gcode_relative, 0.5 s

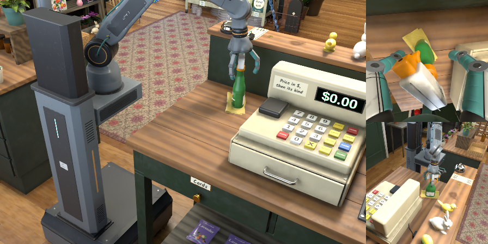R 307 -522 159, 5 -11 -99, -58 -81 6, 99, tips 0 -58 147, 49 29 146, -50 29 147. Camera -1005 -1077 826, 71 44 -55, 55 -84 3

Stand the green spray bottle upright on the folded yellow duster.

G91 G1 X0.5 Y-0.2 Z78.2 A0.0 B0.0 C0.0 S99.6
